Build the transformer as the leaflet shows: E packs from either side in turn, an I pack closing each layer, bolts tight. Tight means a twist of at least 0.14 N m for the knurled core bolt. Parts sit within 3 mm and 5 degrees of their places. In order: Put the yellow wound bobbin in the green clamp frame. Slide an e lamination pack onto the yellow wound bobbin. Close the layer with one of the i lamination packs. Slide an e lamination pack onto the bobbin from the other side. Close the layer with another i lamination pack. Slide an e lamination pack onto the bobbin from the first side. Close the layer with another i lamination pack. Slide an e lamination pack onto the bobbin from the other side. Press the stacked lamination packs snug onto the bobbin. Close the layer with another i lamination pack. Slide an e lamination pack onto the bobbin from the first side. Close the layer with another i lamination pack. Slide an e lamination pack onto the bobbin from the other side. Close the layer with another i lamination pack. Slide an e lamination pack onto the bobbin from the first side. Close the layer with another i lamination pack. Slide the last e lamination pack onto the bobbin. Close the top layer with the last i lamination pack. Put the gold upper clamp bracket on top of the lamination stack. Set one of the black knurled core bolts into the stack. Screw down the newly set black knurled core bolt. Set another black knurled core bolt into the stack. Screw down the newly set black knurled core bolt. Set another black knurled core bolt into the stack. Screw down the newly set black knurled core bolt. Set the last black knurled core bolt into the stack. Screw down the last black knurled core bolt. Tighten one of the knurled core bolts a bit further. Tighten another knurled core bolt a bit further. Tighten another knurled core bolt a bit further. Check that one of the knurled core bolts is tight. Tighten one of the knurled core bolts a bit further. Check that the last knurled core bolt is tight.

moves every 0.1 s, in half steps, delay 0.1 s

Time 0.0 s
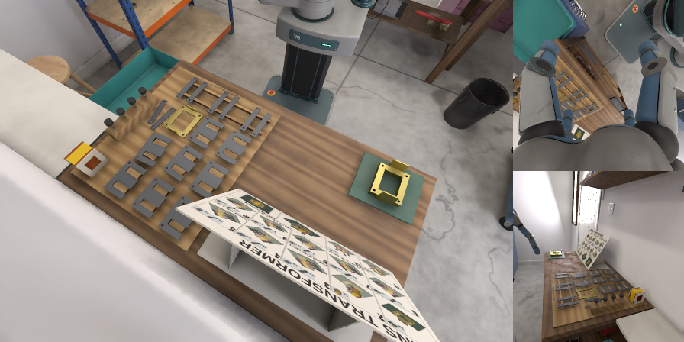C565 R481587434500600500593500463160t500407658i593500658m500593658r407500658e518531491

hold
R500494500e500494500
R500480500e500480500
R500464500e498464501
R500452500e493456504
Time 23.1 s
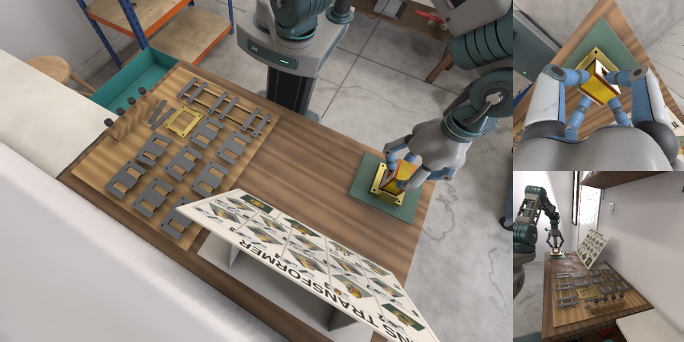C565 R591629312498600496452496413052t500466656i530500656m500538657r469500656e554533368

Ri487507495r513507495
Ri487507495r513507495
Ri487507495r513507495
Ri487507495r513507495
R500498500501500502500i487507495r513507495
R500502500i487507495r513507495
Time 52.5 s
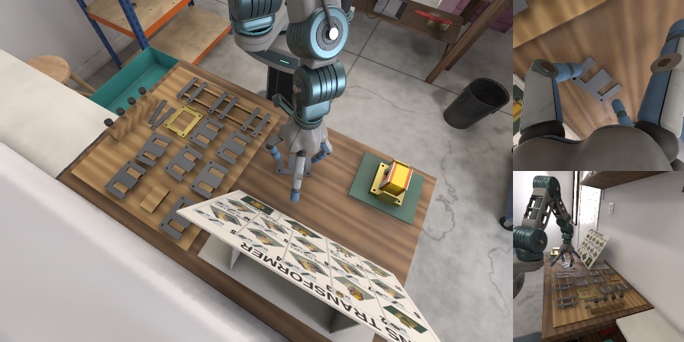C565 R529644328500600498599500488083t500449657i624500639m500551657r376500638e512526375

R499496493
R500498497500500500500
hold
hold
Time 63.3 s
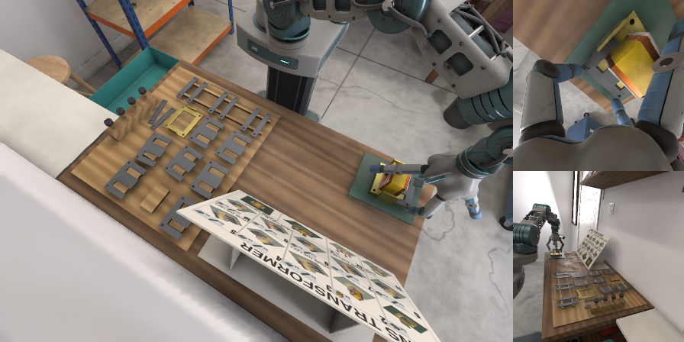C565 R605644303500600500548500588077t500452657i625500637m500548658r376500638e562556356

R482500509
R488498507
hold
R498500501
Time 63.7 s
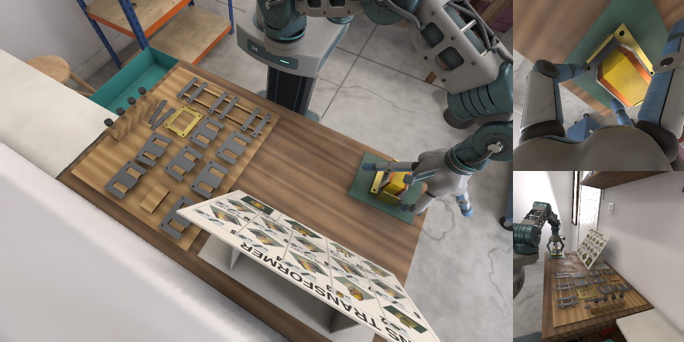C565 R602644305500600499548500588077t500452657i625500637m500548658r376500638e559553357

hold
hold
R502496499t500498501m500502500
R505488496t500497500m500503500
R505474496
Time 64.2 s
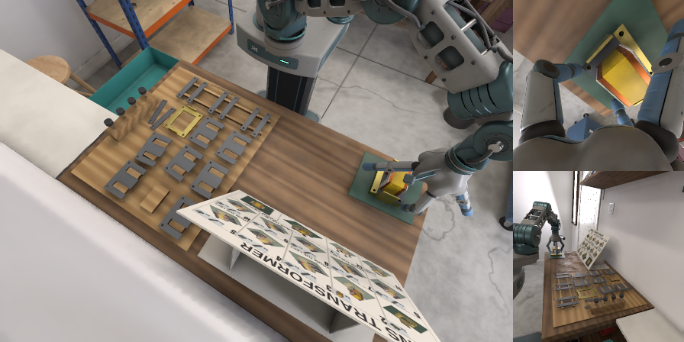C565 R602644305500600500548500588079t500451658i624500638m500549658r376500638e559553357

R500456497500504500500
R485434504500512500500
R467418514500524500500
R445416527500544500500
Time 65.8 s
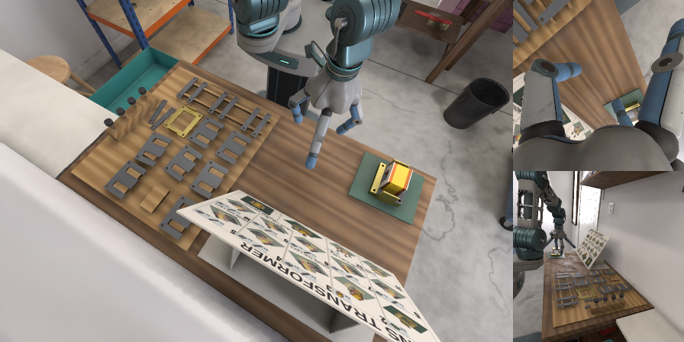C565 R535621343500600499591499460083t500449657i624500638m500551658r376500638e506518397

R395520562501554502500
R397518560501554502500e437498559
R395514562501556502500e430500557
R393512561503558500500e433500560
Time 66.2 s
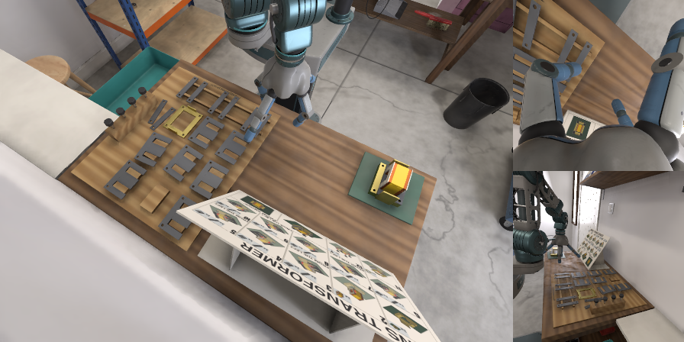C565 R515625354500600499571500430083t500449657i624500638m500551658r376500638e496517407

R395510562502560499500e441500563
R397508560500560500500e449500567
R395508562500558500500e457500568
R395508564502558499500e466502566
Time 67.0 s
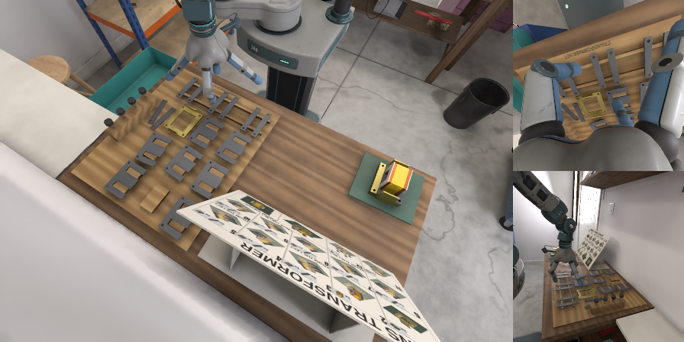C565 R470629381500600500490500401083t500449657i624500638m500551658r376500638e477518435

R402522557501552502500
R420528547501544502500
R439532539500534500500
R460528524498522501500
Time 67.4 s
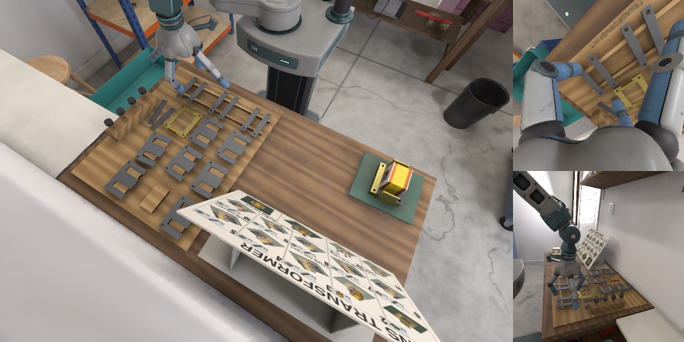C565 R451634392501600500455501411083t500449657i624500638m500551658r376500638e473518439

R479520512500510503500
R493510503
hold
R500500500500500500500
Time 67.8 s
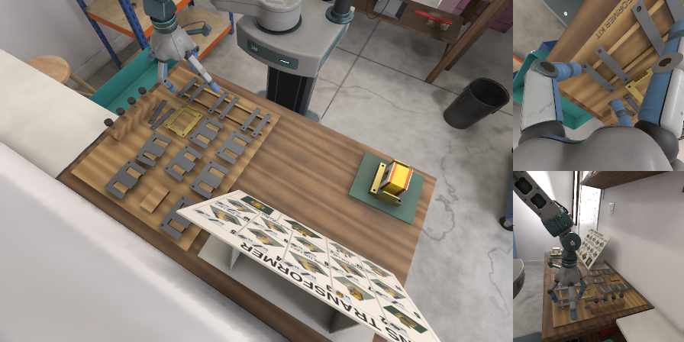C565 R446638395500600500449500414083t500449657i624500638m500551658r376500638e470519437

hold
R500502500
R502508499
R502514499
R503524497500502500500
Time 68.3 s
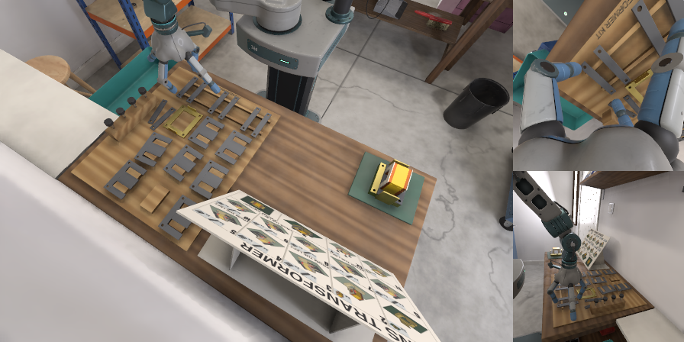C565 R447639395500600500449500414083t500449657i624500638m500551658r376500638e470519437

R504528499
R502524499
R500514500
R500506500
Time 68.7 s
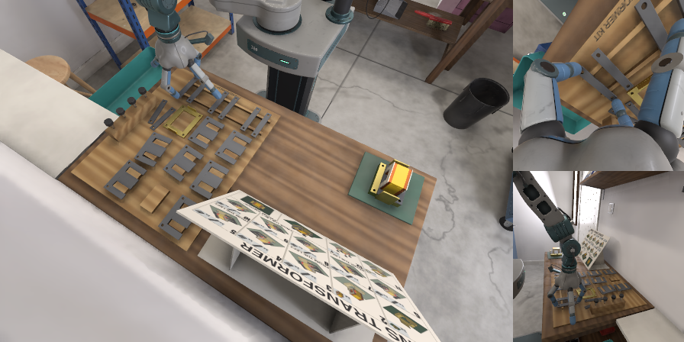C565 R447644394500600500448500415083t500449657i624500638m500551658r376500638e468521432

hold
hold
Rt500512500m500488500
hold
Rt500512500m500488500
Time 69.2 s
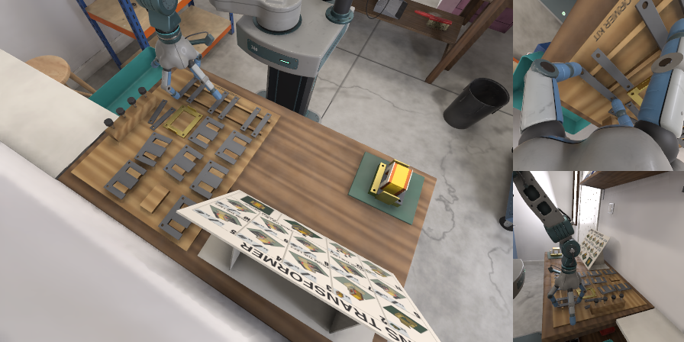C565 R447645394500600500448500415080t500451657i624500638m500550658r376500638e467521432

Rt500501499m500498499
Rt500506498i498500502m500489497r502500501
Rt500512496i495500505m500481494r505500504
Rt500516496i493500506m500475493r507500506
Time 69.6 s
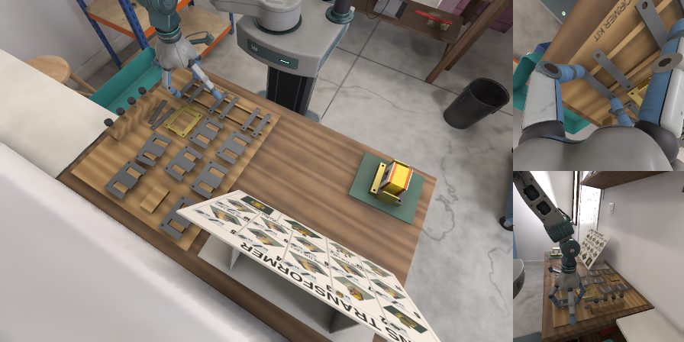C565 R447644394500600500448500415072t500455657i624500639m500546658r377500639e467521432

Ri493500506r507500505
Ri493500505r507500505
R500498500i493500505r507500505
R500496500i493500505r507500505
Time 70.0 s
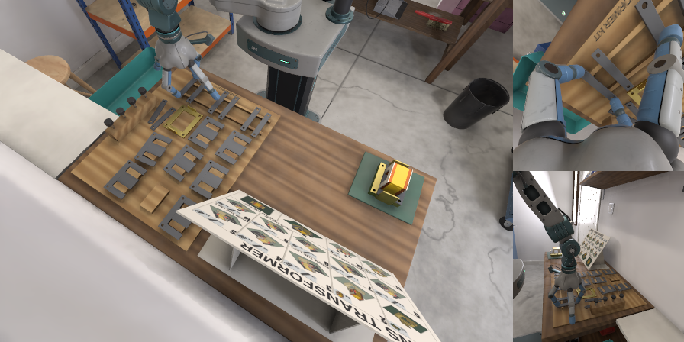C565 R447644394500600500448500415072t500455657i615500646m500546658r385500645e467521432

R505484496i493500505r507500505
R512468493i493500505r507500504
R530458483i493500504r507500504
R557458469i496500502r508500504
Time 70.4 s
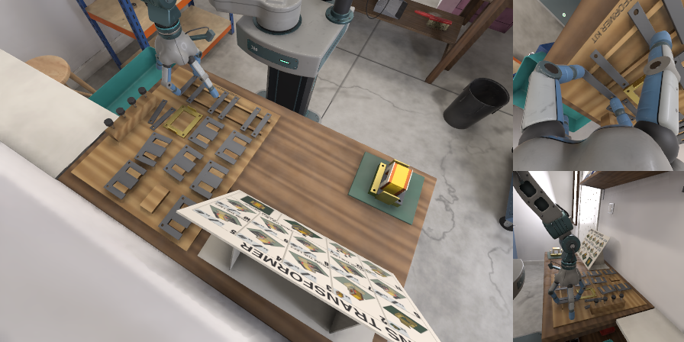C565 R449640393500600500448500415072t500455657i607500651m500546658r393500651e469520435

R579464454
R592472446500498500500i497500501r505500503
R600478442i496500502r504500502
R601482441i495500502
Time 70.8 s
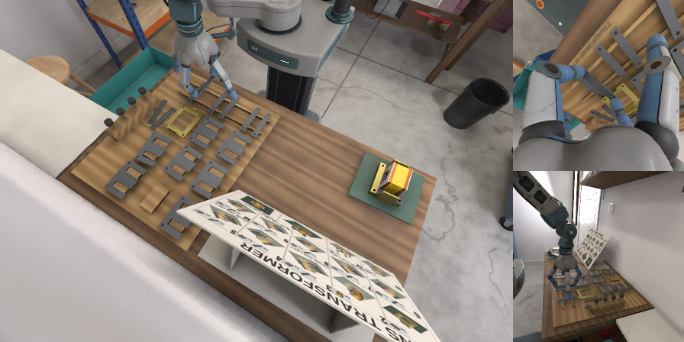C565 R467632383499600500448499414072t500455657i602500653m500546658r400500655e475518436

R601484441502498499500i495500502r502500501
R601484441e518506452
R603484440
R601486441
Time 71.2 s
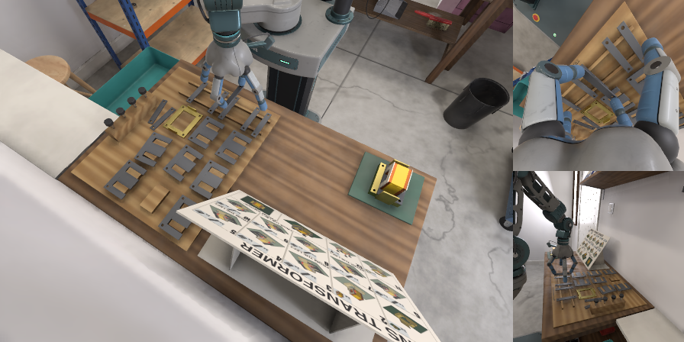C565 R489629370499600501449500414072t500455657i597500656m500546658r403500656e479518427

R602486438499498498500
R602484438
R601482441
R600484442499498498500
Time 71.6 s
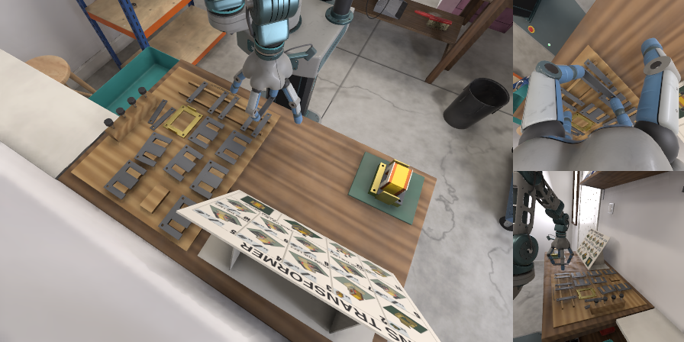C565 R511625357500600500449500414072t500455657i597500656m500546658r403500656e486519414

R601484441
R600486439e551520438
R600486439500498500500e555526438
R599488441
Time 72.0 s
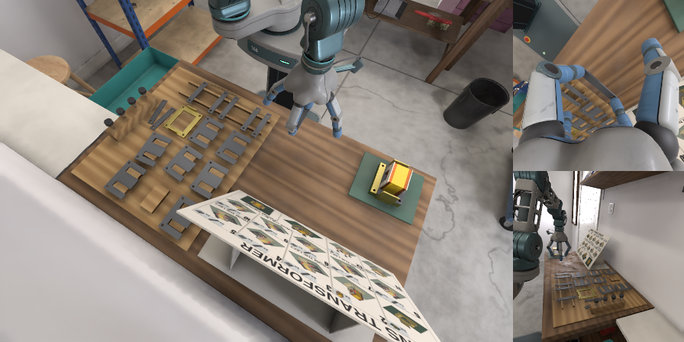C565 R533622344500600501450500413072t500455657i597500656m500546658r403500656e497522400

R602490438
R602494438
R600498442
R601506444497498500500
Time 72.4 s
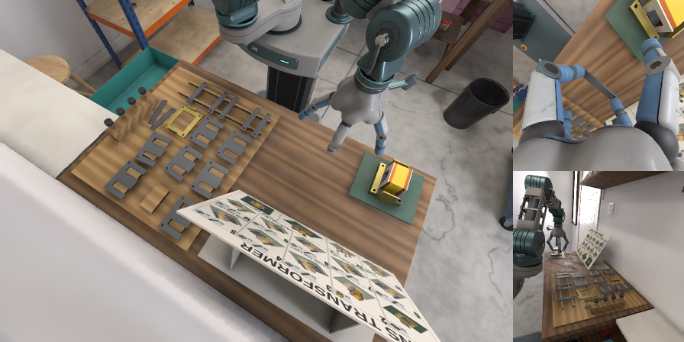C565 R558620330499600501451501413072t500455657i597500656m500546658r403500656e516530382

R597522445
R591536447499498498500
R573548456
R550558470
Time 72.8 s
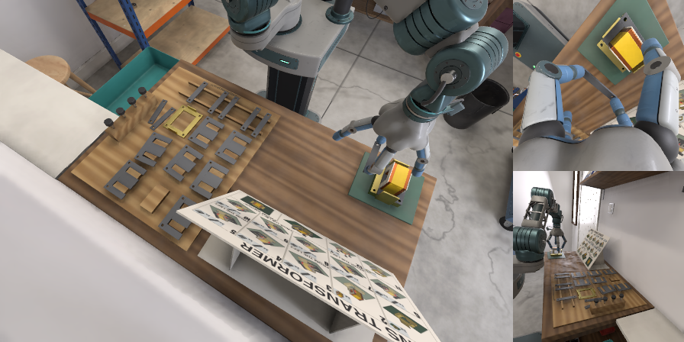C565 R575626320499600501452501412072t500455657i597500656m500546658r403500656e529537372

R530558483
R517548492
R511536494e508522494
R506524495497498500500
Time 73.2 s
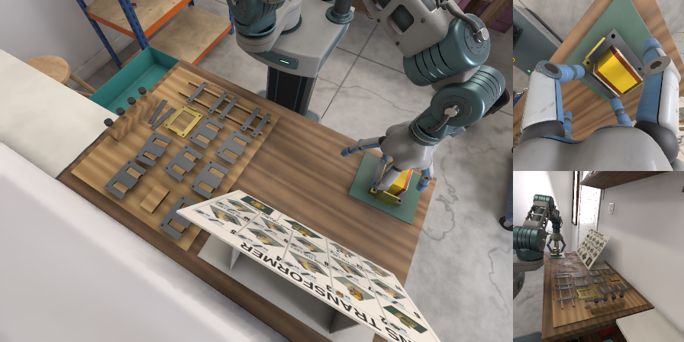C565 R582637316500600501452501412072t500455657i597500656m500546658r403500656e537544366

R503514497
hold
hold
hold
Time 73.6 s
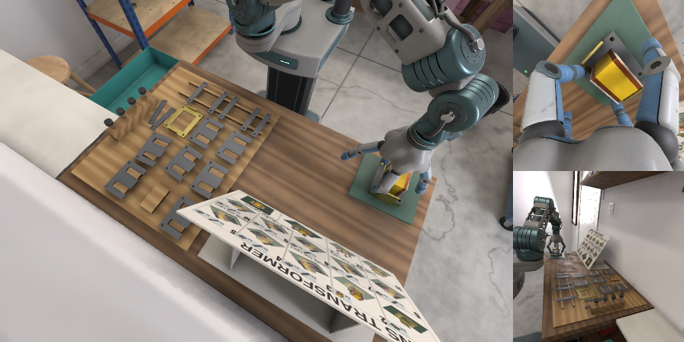C565 R583640316500600500452500412072t500455657i597500656m500546658r403500656e538547365

R500504500t500514496m500478493
R502508499t500512497m500482495
R506510498t500510498m500484496
R506510498502502499500t500508498m500486497
R506506498t500507498m500488497
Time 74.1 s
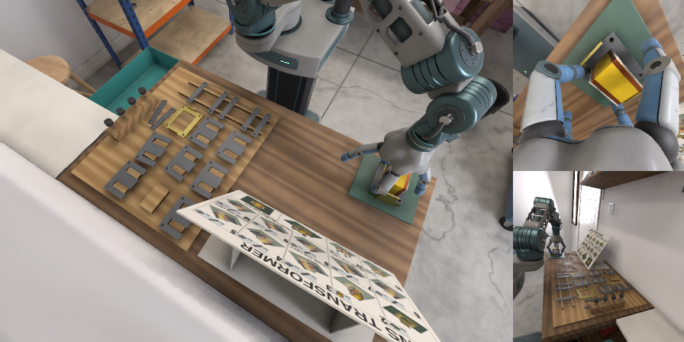C565 R583641315500600500452500412072t500455657i597500656m500546658r403500656e539547365

R503502497t500507499m500489498
Rt500503500i502500499m500495499r498500499
R502500499i503500499m500497500r497500499
R500500500t500503500i504500498m500497500r496500498
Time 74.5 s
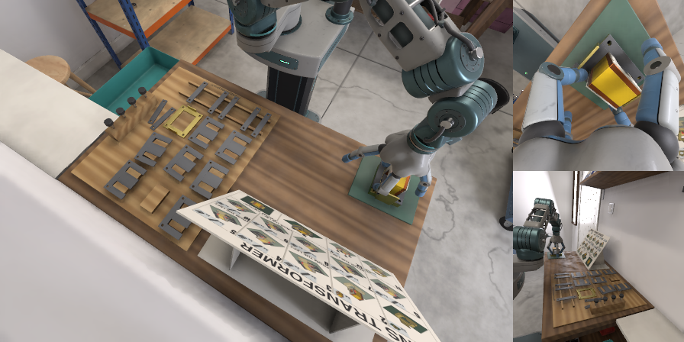C565 R584642315500600501452500413054t500462656i597500656m500536656r403500656e539548364

Ri504500498m500497500r496500498
Rt500502500m500497500
Rt500502500i502500499m500496499r498500499
Rt500503500m500496499
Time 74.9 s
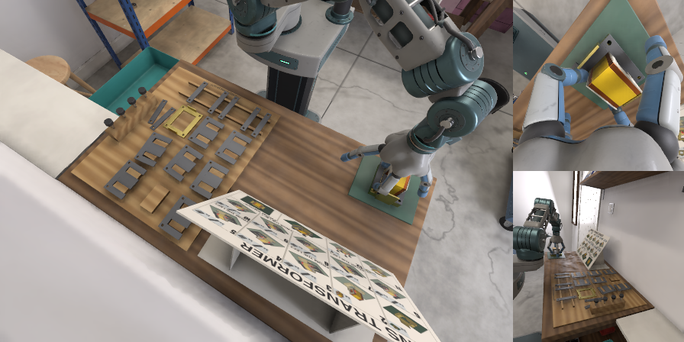C565 R584642315500600500452500413050t500465656i602500654m500534656r398500654e539548364

Rt500502500i502500499r498500499
R500500500t500495501i508500495m500504501r492500495
Rt500486501i514500491m500515502r486500491
Rt500481501i519500487m500520502r486500490
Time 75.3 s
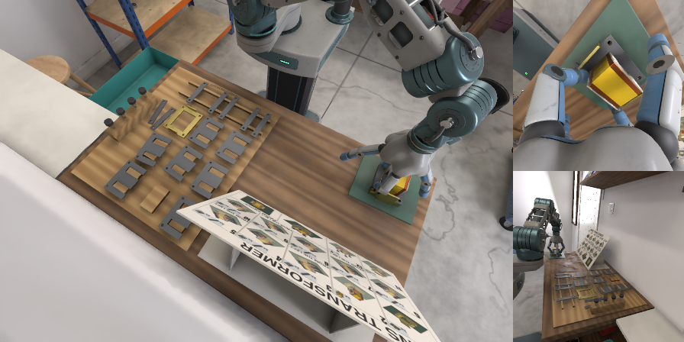C565 R584642315500600500452500412050t500464656i606500651m500534656r394500651e539548364

Rt500483501i515500489m500519501r487500491
Rt500488500m500510500r491500493
Rt500492500m500504500r493500495
Ri502500498
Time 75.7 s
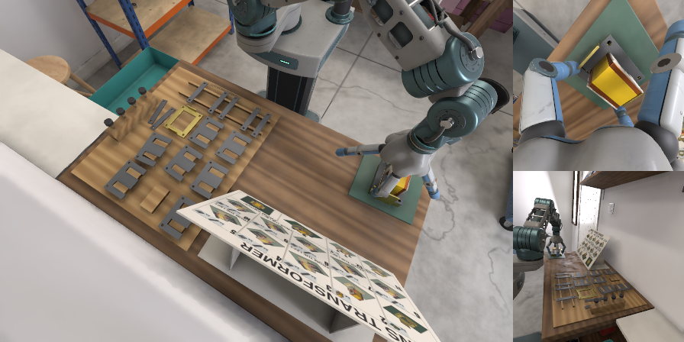C565 R584642315500600501452501412089t500445657i623500639m500553657r378500640e539548364

Rt500501500i501500499
R500498500t500504500
R500494500
R498484501t500503500
R493472503
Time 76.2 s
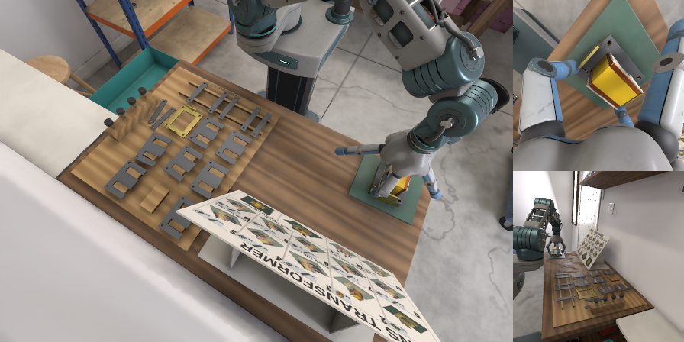C565 R584641315500600500452500412089t500445657i624500638m500553657r376500639e539548364

R482460509
R474456516
R476462515
R480474511
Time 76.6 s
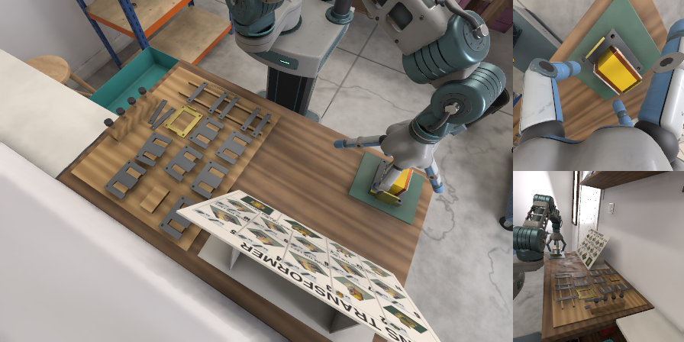C565 R581634317500600500452500412087t500447657i624500638m500553658r376500638e535543367

R491488505
hold
hold
hold
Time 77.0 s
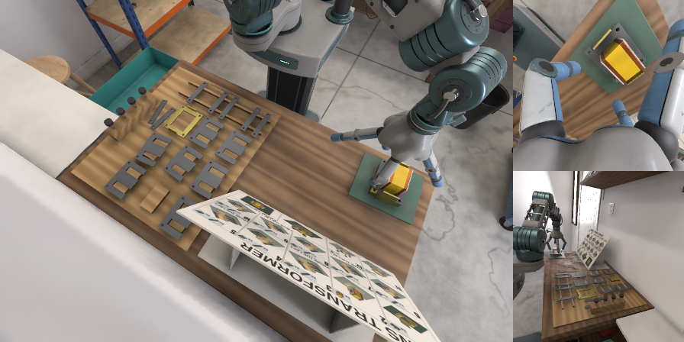C565 R578630318500600500452500412087t500447657i624500638m500553658r376500638e533541369

R502504499t500491500m500508500
R505510496t500481500m500519500
R511518494
R517524492
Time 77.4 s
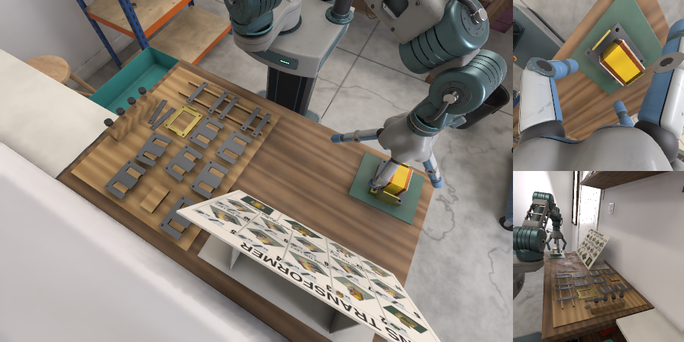C565 R579631318500600500452500412103t500438658i624500638m500560658r376500638e534542368

R519530492500498500500
R517530492
R512530493
R507530497
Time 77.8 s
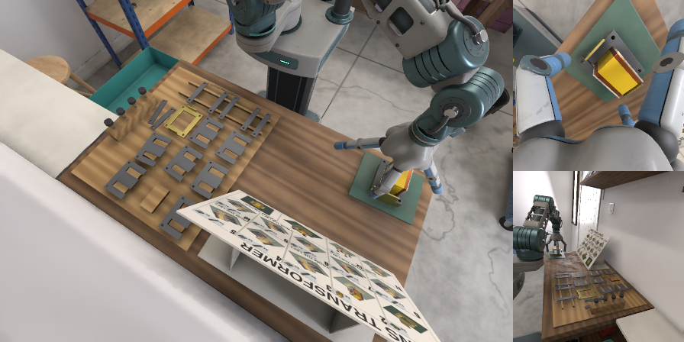C565 R582637316500600501452501412125t500428657i624500638m500572658r376500638e538545365

R503530497
R500524500
R500516500
R500510500
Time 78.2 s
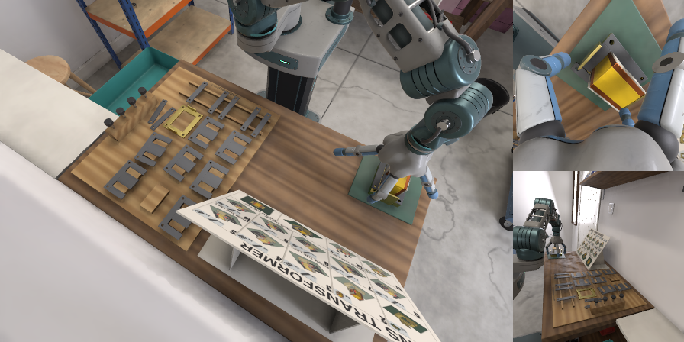C565 R583644315500600501452501412125t500428657i624500638m500572658r376500638e540548364

hold
hold
hold
Rt500513500m500488500
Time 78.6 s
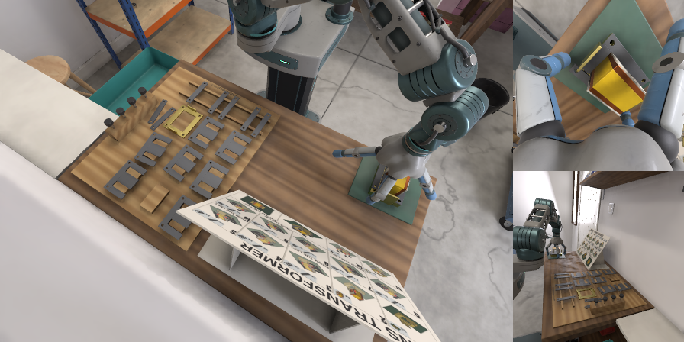C565 R584645315500600501452501412125t500428657i624500638m500572658r376500638e540549363

hold
Rt500512500m500488500
Rt500497500m500488500
Rt500503500i499500501m500496500
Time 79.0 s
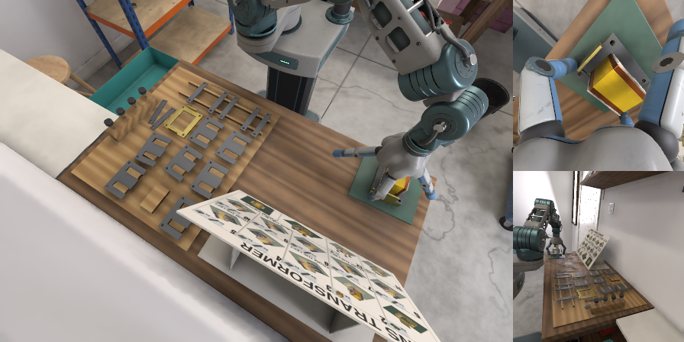C565 R584645315500600501452501412100t500441657i624500638m500560658r376500638e540549364

Rt500506500i495500504m500495500r503500503
Rt500505500i500500499m500500499r500500499
Rt500505500i501500499
Rt500502500i502500498m500496500r499500499
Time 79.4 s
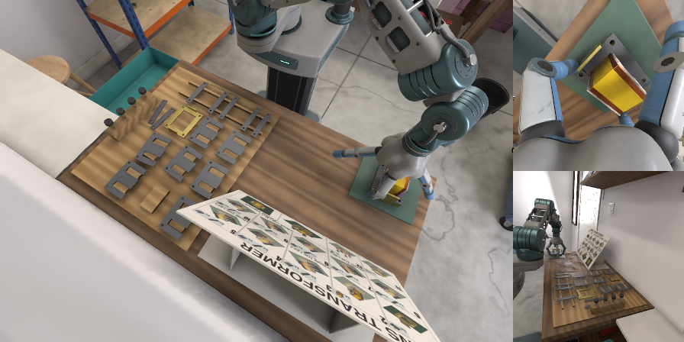C565 R583645315500600501452501412094t500444657i622500640m500557657r377500639e540549364

Rt500504500i498500502m500492500r503500502
Ri494500505r505500505
Ri493500505m500492499r507500506
Rt500504499i493500505r507500505
Ri494500504r506500505
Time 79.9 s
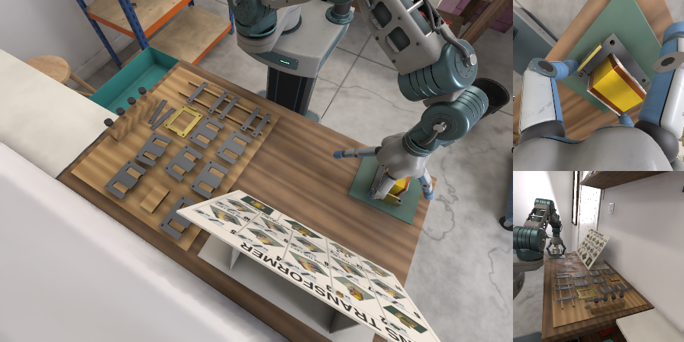C565 R583645315500600501452501412092t500444658i619500642m500556658r381500642e540549364

Ri497500503r505500504
Ri498500502r506500504
Rt500504500i497500502r501500501
Ri494500504
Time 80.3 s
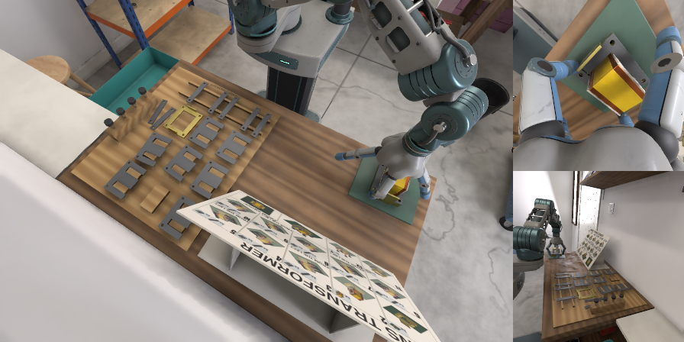C565 R583645315500600500452500412092t500445657i614500646m500556657r388500648e540549364

Rr501500500
Rt500502500i499500501m500496500r502500501
Rt500500499i504500498m500501500r501500501
Rt500498500i504500497m500502500
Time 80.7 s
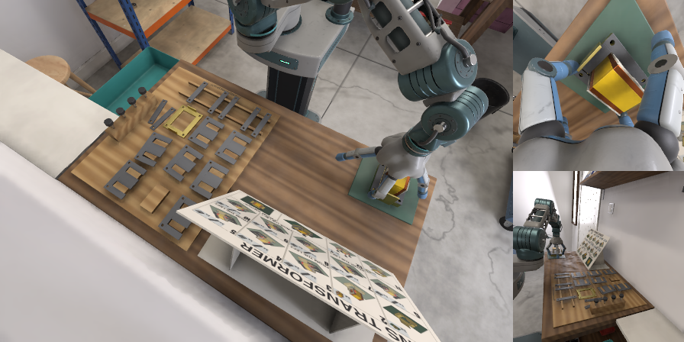C565 R583645315500600500452500412092t500444657i609500649m500556657r390500649e540549364

Rt500496500m500504500
Rt500495500m500504500
Ri501500499r499500499
Rt500498500i506500496r495500496
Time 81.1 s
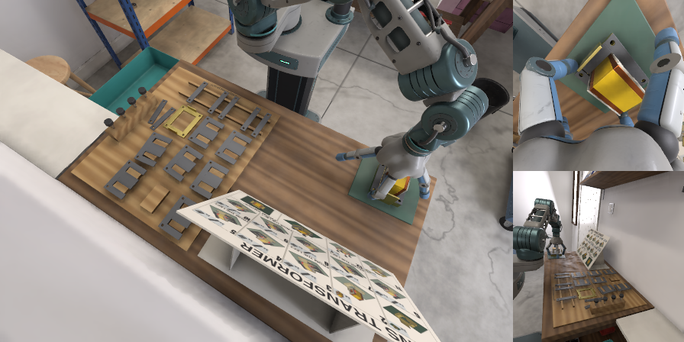C565 R584645315500600501452501412101t500440657i613500647m500560657r389500649e540549364

Ri508500494
Ri509500493m500501500r494500496
R500498500r494500495
R498492501i504500497r495500495
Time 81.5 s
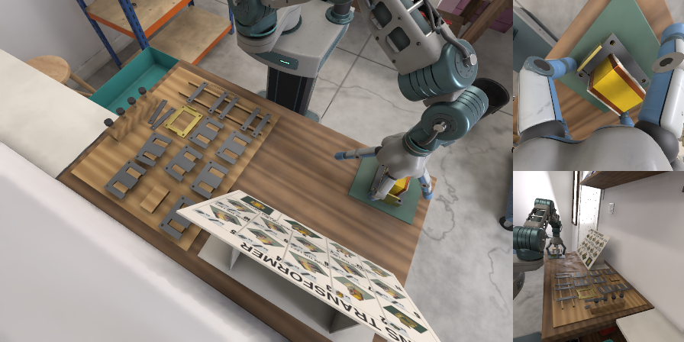C565 R584645315500600501452501412103t500439657i620500642m500561657r384500645e540549364

R498480501r495500495
R491468505i501500499r495500496
R479458512
R473458517
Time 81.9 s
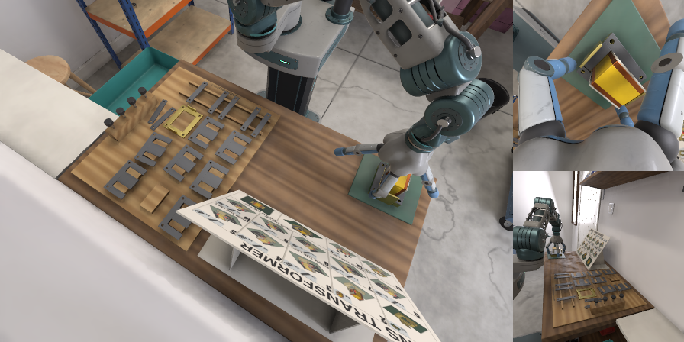C565 R582640316500600500452500412103t500439657i624500638m500561657r377500639e537545366

R476464515
R483478508
hold
hold
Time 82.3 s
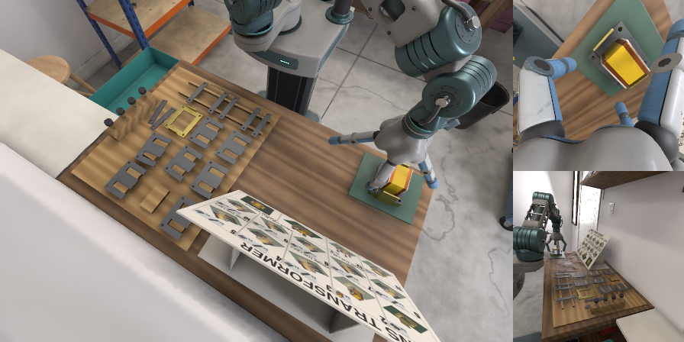C565 R578634318500600500452500412103t500439657i624500638m500561657r376500638e533541369

hold
R497490500t500506500m500494500
R490478500m500490500
R472460500t500505500m500495500
